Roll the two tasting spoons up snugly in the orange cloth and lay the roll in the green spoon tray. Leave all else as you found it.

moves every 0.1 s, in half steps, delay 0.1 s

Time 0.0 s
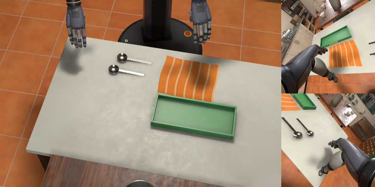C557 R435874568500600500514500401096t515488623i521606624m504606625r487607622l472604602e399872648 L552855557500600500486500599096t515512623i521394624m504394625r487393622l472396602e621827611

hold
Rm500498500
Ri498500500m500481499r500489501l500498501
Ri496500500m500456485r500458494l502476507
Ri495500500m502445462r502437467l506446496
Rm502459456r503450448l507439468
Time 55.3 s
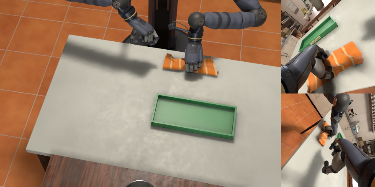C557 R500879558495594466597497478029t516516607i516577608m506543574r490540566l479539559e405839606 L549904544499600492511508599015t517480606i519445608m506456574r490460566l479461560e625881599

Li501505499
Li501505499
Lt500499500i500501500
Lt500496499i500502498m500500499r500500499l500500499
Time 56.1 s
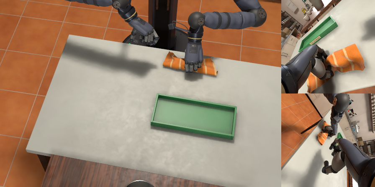C557 R500879558495594466597497478029t516516607i516577608m506543574r490540566l479539559e405839606 L549904544499600492511508599008t517475607i520450608m506456571r490460563l479461557e625881600

Li500508495m500500497
Lt501495498m500500497r500500497l500500498
Lt500497498i499509495m500500497r500500497l500500498
Lt500497498m500500497l500500498
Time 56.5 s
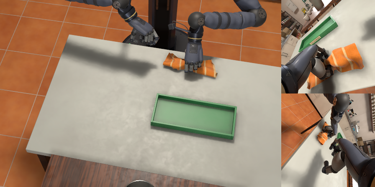C557 R500879558495594466597497478029t516516607i516577608m506543574r490540566l479539559e405839606 L549904544499600492511508599005t517473607i520449608m506456568r490460560l479461554e625881600

Lt500496498i501509495m500500497r500499498l500499498
L500496500m500500497e503492495
L500488500m500499498r500499498l500499499
L500478496t501495497i502510494r499499499l500499499
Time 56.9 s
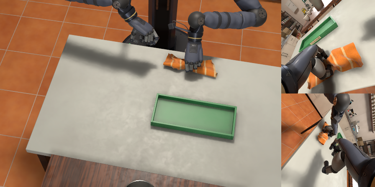C557 R500879558495594466597497478029t516516607i516577608m506543574r490540566l479539559e405839606 L549904544499600492511508599005t517472607i519449609m506456564r491459558l479460552e625880599

L498470492m500499499r499499499
L496456484t500498497i501506496m500500501r499498500l500499500
L493442477t501498498l500500501
L493434468497500501500
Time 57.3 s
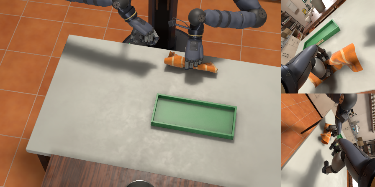C557 R500879558495594466597497478029t516516607i516577608m506543574r490540566l479539559e405839606 L548896541499600492511508599001t517470606i521453606m506455563r490458557l478458551e624878596

L494438459493500500500t500497499i499504497
L495452441485500502500t501496499m500500499r500500499l500500499
L495466423477502503500i499505496
L495480411472502504500i500506496
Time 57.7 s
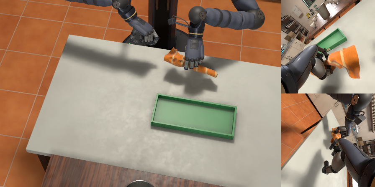C557 R500879558495594466597497478029t516516607i516577608m506543574r490540566l479539559e405839606 L547884530498599484511516598000t518469607i521452607m506455564r490457557l478459551e620874589

L495490406469502505500t500497497e497500498
L496498405466502506500e496504500
L497498403465502505500
L496498405465504505500
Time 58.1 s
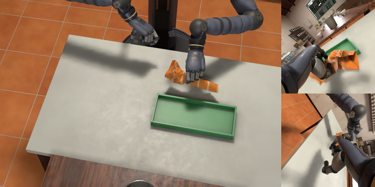C557 R500879558495594466597497478029t516516607i516577608m506543574r490540566l479539559e405839606 L546882506495591460511541591000t518469606i520452607m506455563r490457556l478459551e617874588

L496498405466504506500
L496498405466502506500
L494498404464502506500e464514490
L495498406465502505500e459512487
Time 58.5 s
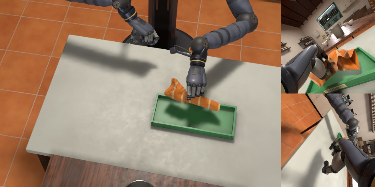C557 R500879558495594466597497478029t516516607i516577608m506543574r490540566l479539559e405839606 L545881487491581442512559580000t519469606i520452607m506455563r490457556l478459551e613876586

L497498410467502504500
L496500428474502505500
L497502450481502505500
L499502474489502503500
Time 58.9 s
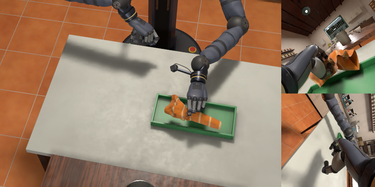C557 R500879558495594466597497478029t516516607i516577608m506543574r490540566l479539559e405839606 L544880469488567427511574566000t519469606i520452607m506455563r490457556l478459551e603878583

L501500491496500500500
L500498500
hold
hold
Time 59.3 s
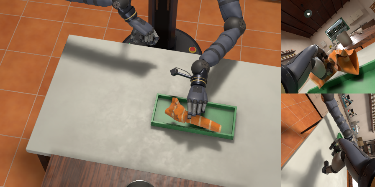C557 R500879558495594466597497478029t516516607i516577608m506543574r490540566l479539559e405839606 L544880466487564424511577563000t519469606i520452607m506455563r490457556l478459551e600879583

hold
hold
hold
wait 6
L500516500
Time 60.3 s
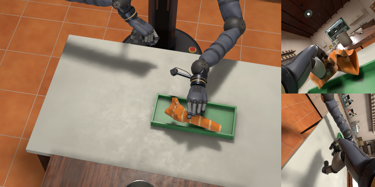C557 R500879558495594466597497478029t516516607i516577608m506543574r490540566l479539559e405839606 L544880466487564424511577563000t519469606i520452607m506455563r490457556l478459551e599879583

L500532500
L500544500
L502544501502500501500
L502536508507500500500
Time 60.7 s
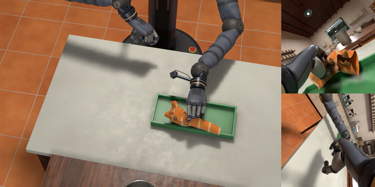C557 R500879558495594466597497478029t516516607i516577608m506543574r490540566l479539559e405839606 L544886466487564424511577563000t519469606i520452607m506455563r490457556l478459551e598882585

L504524516513500498500
L506518522518500497500
L506516525521500496500
L505516524524500495500e529470490
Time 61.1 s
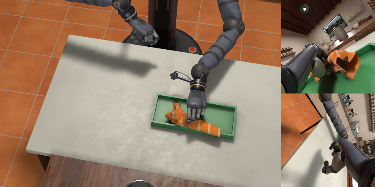C557 R500879558495594466597497478029t516516607i516577608m506543574r490540566l479539559e405839606 L545892469488571430511571570000t519469606i520452607m506455563r490457556l478459551e600882585

L504514521528500496500
L504512521534500494500
L504512521535500493500
L503508518534500494500
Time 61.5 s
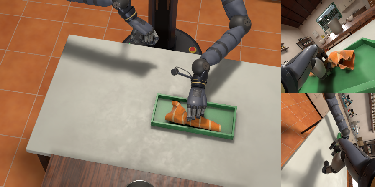C557 R500879558495594466597497478029t516516607i516577608m506543574r490540566l479539559e405839606 L546897475492585449514552584000t518468606i520452607m506455563r490457556l478459551e606874582

L504508516535500495500
L504506514536500494500
L502502513535500493500
L501502510534500494500
